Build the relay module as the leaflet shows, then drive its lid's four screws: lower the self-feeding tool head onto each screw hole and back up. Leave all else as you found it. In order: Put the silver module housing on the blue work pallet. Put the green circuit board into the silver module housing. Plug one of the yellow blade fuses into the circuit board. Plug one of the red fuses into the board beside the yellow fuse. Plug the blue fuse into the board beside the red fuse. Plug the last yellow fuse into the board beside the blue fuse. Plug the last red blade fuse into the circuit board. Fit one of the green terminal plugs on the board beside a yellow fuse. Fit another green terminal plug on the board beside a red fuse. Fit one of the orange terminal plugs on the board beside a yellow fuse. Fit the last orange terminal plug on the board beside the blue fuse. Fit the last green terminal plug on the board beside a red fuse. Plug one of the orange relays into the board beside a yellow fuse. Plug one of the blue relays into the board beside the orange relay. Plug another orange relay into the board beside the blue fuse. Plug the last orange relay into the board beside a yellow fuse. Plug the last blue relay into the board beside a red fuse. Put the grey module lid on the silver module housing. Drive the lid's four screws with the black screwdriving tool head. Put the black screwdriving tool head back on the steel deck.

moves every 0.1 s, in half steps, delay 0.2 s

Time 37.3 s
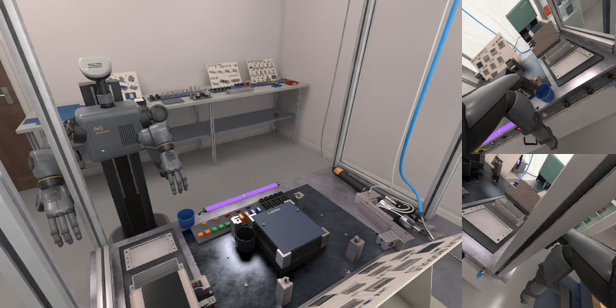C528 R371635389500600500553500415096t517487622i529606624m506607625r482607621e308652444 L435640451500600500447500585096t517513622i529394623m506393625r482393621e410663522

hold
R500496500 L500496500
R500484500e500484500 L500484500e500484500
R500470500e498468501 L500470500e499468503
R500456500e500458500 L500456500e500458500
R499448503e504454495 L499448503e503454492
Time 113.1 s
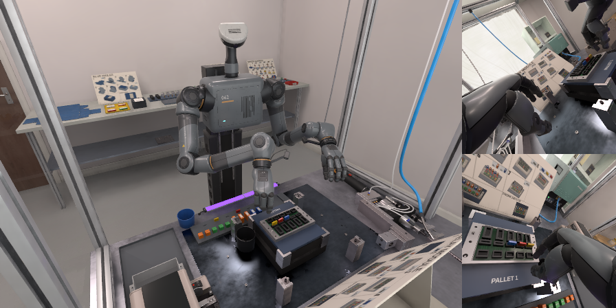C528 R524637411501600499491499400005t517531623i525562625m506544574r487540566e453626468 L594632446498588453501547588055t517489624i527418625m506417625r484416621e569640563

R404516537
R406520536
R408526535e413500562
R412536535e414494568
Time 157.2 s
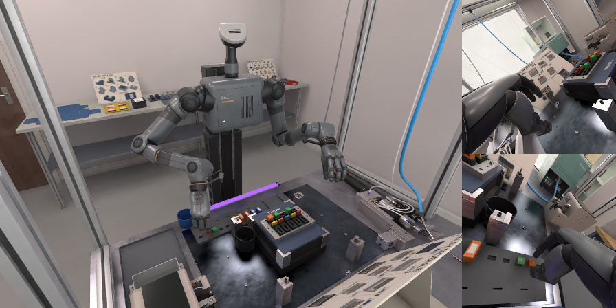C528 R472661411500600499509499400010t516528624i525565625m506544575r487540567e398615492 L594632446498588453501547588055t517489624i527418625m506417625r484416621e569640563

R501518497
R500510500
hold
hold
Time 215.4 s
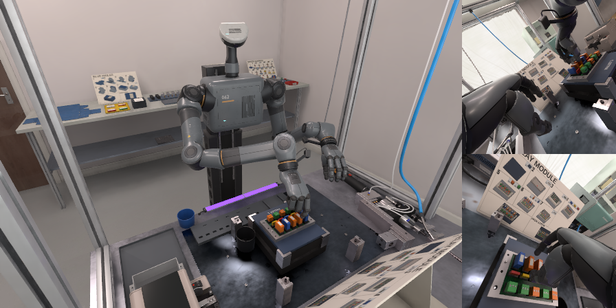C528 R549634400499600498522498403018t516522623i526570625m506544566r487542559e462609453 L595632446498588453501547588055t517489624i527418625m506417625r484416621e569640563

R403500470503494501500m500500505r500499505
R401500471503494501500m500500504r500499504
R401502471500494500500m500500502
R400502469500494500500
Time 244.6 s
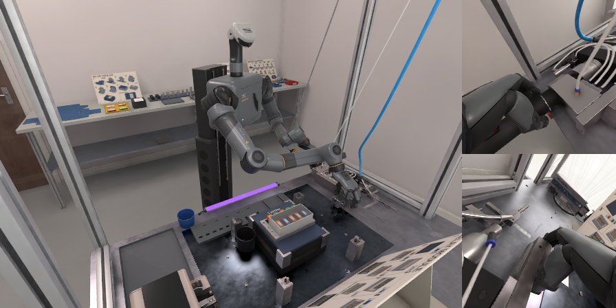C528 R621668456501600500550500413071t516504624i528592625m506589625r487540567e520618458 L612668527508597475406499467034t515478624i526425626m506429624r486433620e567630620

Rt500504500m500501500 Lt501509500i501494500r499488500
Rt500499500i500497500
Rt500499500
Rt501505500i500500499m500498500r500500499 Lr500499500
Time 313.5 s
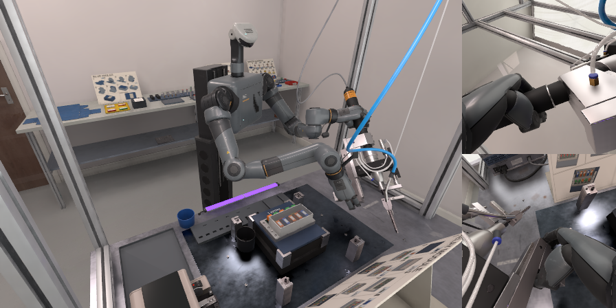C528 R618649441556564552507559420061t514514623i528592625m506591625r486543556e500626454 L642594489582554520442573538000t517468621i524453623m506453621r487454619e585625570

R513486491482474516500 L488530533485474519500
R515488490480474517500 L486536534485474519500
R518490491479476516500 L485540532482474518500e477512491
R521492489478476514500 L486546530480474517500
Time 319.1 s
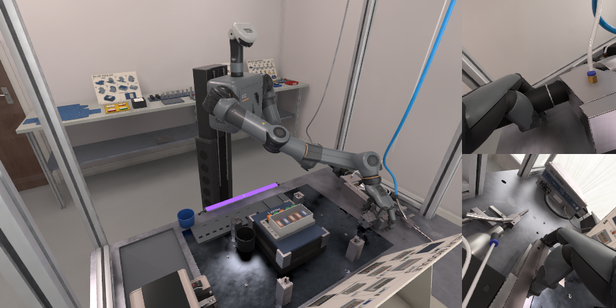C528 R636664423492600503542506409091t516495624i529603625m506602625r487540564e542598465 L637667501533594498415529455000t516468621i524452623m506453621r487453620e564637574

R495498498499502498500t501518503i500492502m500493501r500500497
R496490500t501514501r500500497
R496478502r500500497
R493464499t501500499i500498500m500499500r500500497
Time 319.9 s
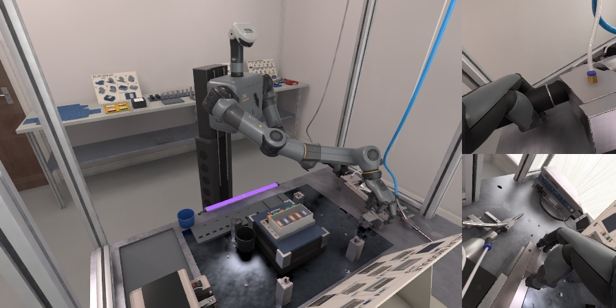C528 R634655422493600502541505409070t517508625i528596626m506595625r487540560e538599459 L637667501533594498415529455000t516468621i524452623m506453621r487453620e564637574

R418454451r500500506e424508436 L498486492499500503500
R417454453t500497500 L501486481498500505500e519490485
R413456460503498501500 L508486471497500508500e529484478
R409460464 L510486463495500512500e525480466
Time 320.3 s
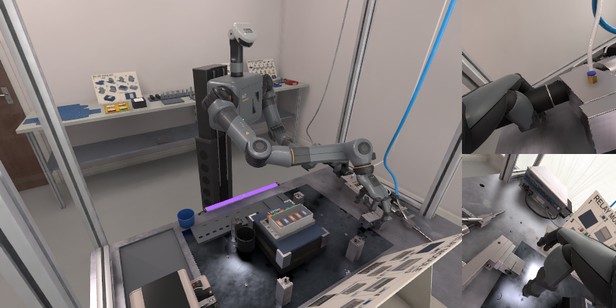C528 R618645413493600502542504409087t517495623i528599625m506599624r487540566e522602445 L638667500532595497415528455000t515468621i524452623m506453621r487453620e564637573

R405466473500496500500 L513486455494500514500e520478456
R402468481500494500500 L513486448494500514500e521474449
R399472492502494499500 L514486445492500515500e527468448
R398476499502492499500 L514484445493498517500e531464452
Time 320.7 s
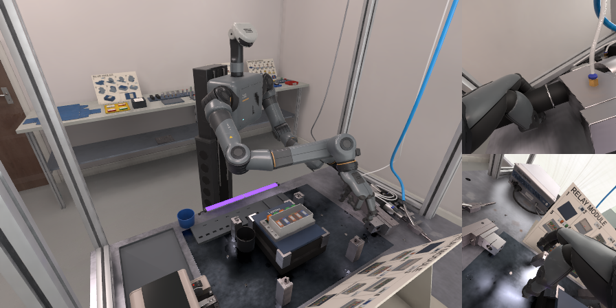C528 R599637406494600501544504410088t517494624i528599625m506599624r487540567e503603435 L641668492525597495413520455000t514468621i524453623m506453621r487453620e569633567

R395480503500492500500 L512482453493498517500e526466455
R395482506500492500500 L509482461494500514500e515470460
R394482508502490499500 L508482471495500512500e510476468
R404484507502492499500 L502482478e506482477
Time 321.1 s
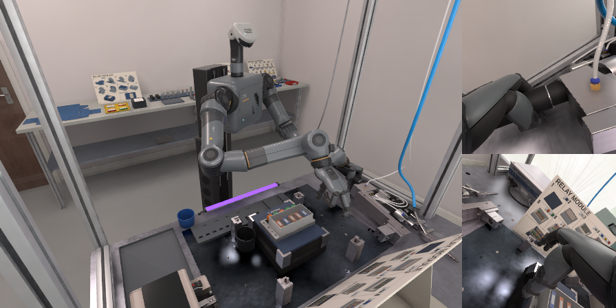C528 R577632405495600501549503413088t517494624i528599625m506599624r487540567e481603431 L644668482516598491412510454000t514467621i523453623m506453621r487453620e575627558

R441488504500496500500 L500482487497500506500e504488487
Le503494494
hold
R498500501 L497484499497498504500
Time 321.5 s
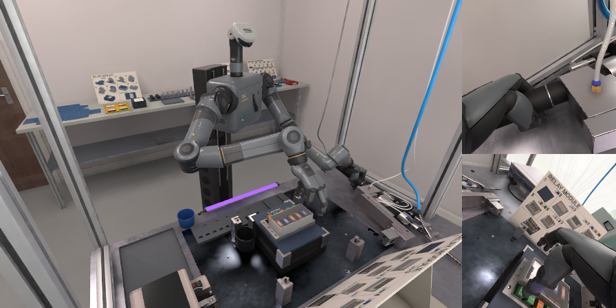C528 R562629406496600501553502415088t517494624i528599625m506599624r487540567e461598432 L645668478513599490411507455000t514467621i523453623m506453621r487453620e576623553

hold
hold
hold
hold
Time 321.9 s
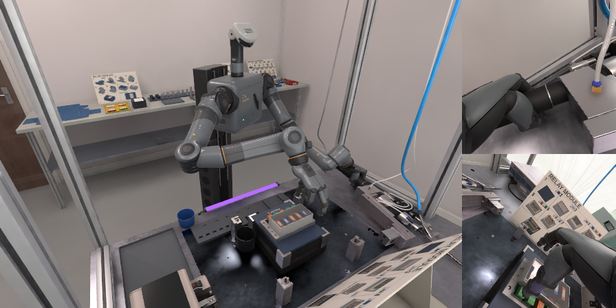C528 R562629406496600501553503415088t517494624i528599625m506599624r487540567e461598432 L645668478513599489411506454000t514467621i523453623m506453621r487453620e576624553

hold
Re506526511
Re516550521
Re522560529
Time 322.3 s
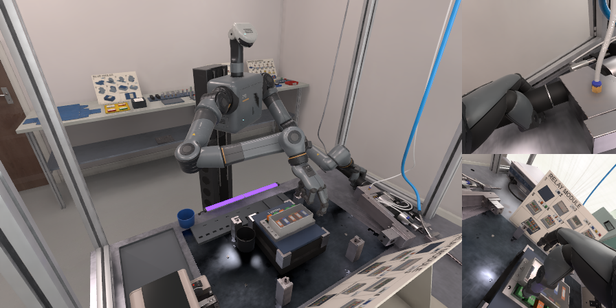C528 R562629406496600501553503415088t517494624i528599625m506599624r487540567e461598432 L645668478513599489411507454000t514468621i523453623m506453621r487453620e576624553

Re526560532
Re527556533
R495498503e527552535 L497496499500498500500t505479493i499511495
R467490506500496500500e496536531 L497498499t502490498i500505498r500501500
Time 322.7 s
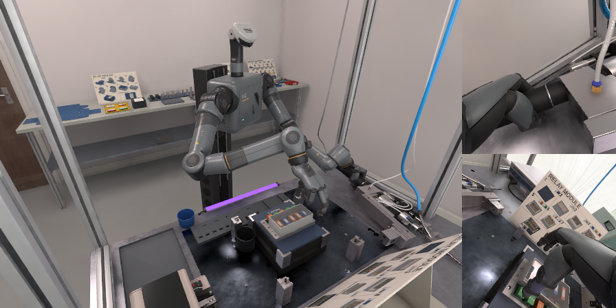C528 R562629406496600501553503415088t517494624i528599625m506599624r487540567e465610438 L645668478513599489411507454000t514468621i523453623m506453621r487453620e576623553

R429476508499492498500 L497496499t500501500i500499500r500499500
R403472508499490498500 L497492499i500499500m500499500
R395476507501490497500 L496494500t501500500i500499500m500498500r500498500
R397480506501492497500 Lt501498499i500503498m500497500r500498500
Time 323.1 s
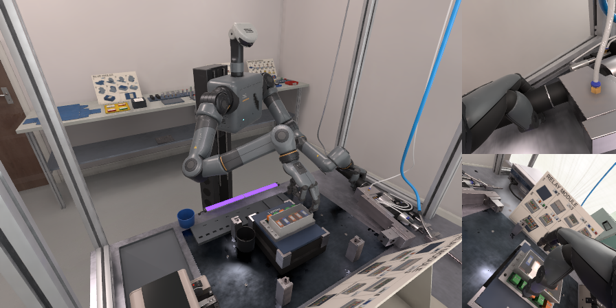C528 R553626407497600501556502418088t517494624i528599625m506599624r487540567e463618445 L646669478514598489412508454003t513471622i524450624m506453621r487452620e576623553

R399480505499492498500 L496496502t502499499i500502498m500495500r500497500
R400480507499490498500 Lt503506501i501488499m500483502r499485500
R398480508502490499500 Lt505512502i502481499m500477503r497471501
R419484504500492500500e477520555 L497494504t506518501i503473498m500473501r497468499
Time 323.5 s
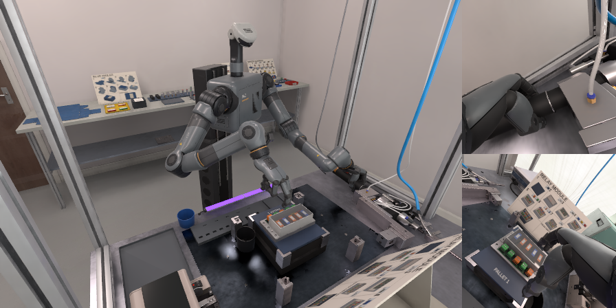C528 R530622408499600500562501422088t517494624i528599625m506599624r487540567e445619455 L645669477513599489412507454016t512478622i524444624m506447622r487446620e576623553

R445486499e538556548 L500494504t506522500i502474499m500475500r498477497
R463490499500498500500e625596550 L502500504t501512500i501486501m500486500r499490499
R474494502500496500500e668594545 L504500503t499502500i500496501m500495500r500499501
R477498508e654558532 L501494502t498494500i500502501m500501500
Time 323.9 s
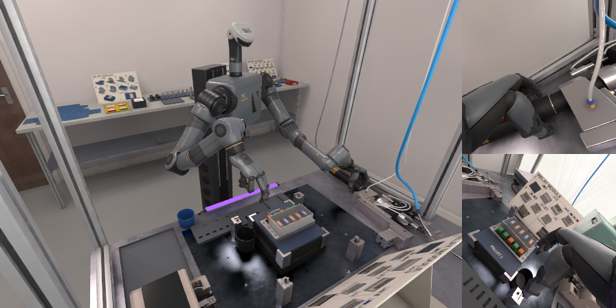C528 R513618408500600499566499424088t517494624i528599625m506599624r487540567e441625468 L645667478513599489412507454068t519499623i527414623m506415624r484412619e576623552

R474496507501496502500e615526517 L499478503t499493500r500502501
R475494504e574510504 L496458500
R487496500e535502498 L493436499500502500500t500497500r500501500
R499498498501500502500e511498494 L484422504503508501500
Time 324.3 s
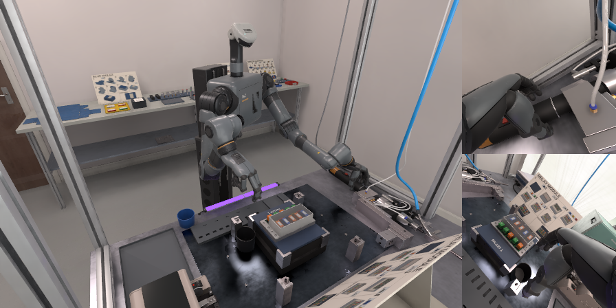C528 R508618410501600500568499426088t517494624i528599625m506599624r487540567e472639477 L645664478513599490412506453064t517495623i527414624m506414624r484413621e576623553

L468420512504520503500
R501498502 L448428518506528503500
L438448524508532503500
L435468523508536503500e493524542
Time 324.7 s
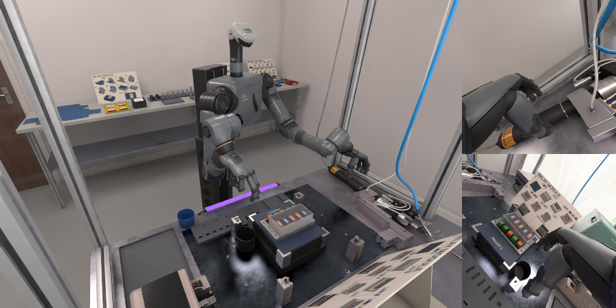C528 R507618409500600500568500426088t517494624i528599625m506599624r487540567e476640477 L640648480511599490407506463063t517493623i527414624m506414624r484414621e577624555

L432478522507538505500e492524545
L432482522507536505500e489522540
L432484522508536503500e488520538
L432484522508536503500e489516535
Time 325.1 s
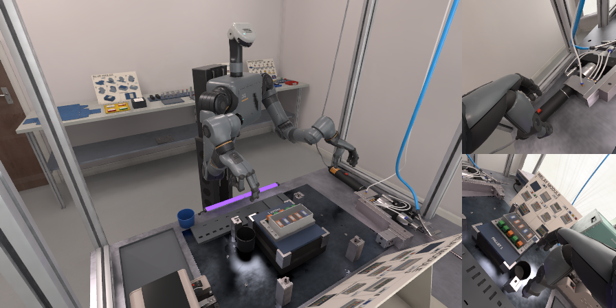C528 R507618410500600500568500426088t517494624i528599625m506599624r487540567e476640477 L625640484507600492401506490062t517493623i527414624m506414624r484414621e575630564

L432484522509536504500e490512532
L434484521507534505500e495508530
L442486519506530503500e510502528
L454488515506526503500e517496525
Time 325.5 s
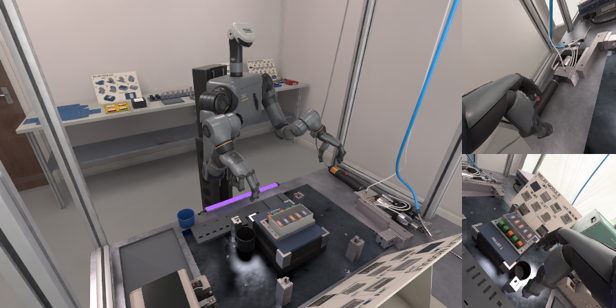C528 R507618410500600500568500426088t517494624i528599625m506599624r487540567e476640477 L610636489504600497402504517062t517493623i527414624m506414624r484414621e572633572

L468492508505518504500e512496514
L479496504504512503500
L490498503
R500500500
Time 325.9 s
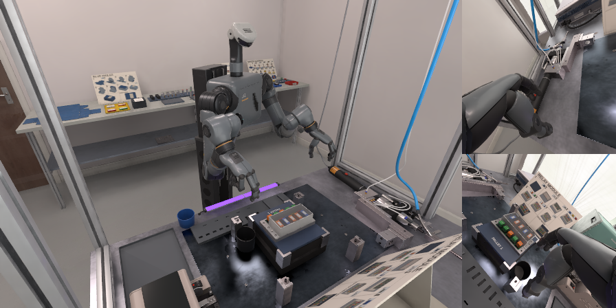C528 R507618410500600500568500426088t517494624i528599625m506599624r487540567e476639477 L601634492501600500406501534062t517493623i527414624m506414624r484414621e574633578

hold
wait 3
R502500499
R504500498
hold
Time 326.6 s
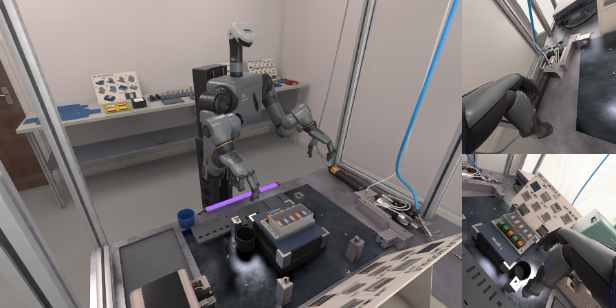C528 R507618410500600500568500426088t517494624i528599625m506599624r487540567e476640477 L600634493501600501406501535062t517493623i527414624m506414624r484414621e575633578

hold
hold
hold
hold
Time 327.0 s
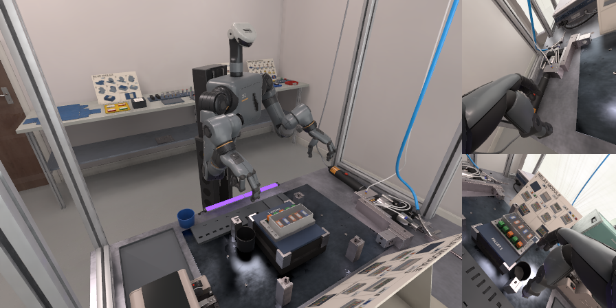C528 R507618409500600500568500426088t517494624i528599625m506599624r487540567e476639477 L600634493501600501406501535062t517493623i527414624m506414624r484414621e575633578

hold
hold
hold
hold
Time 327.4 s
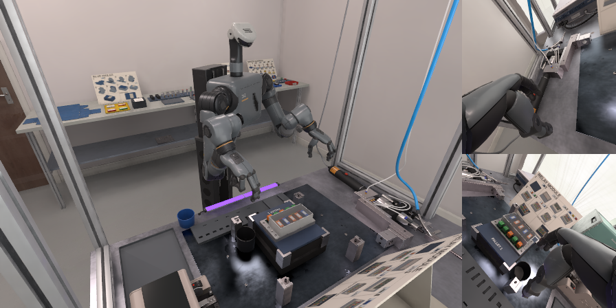C528 R507618409500600500568500426088t517494624i528599625m506599624r487540567e476639477 L600634493501600501406501535062t517493623i527414624m506414624r484414621e575633578

hold
hold
hold
hold
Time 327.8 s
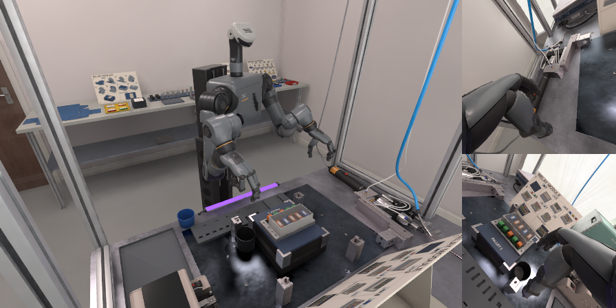C528 R507618409500600500568500426088t517494624i528599625m506599624r487540567e476639477 L600634493501600501406501535062t517493623i527414624m506414624r484414621e575633578

done
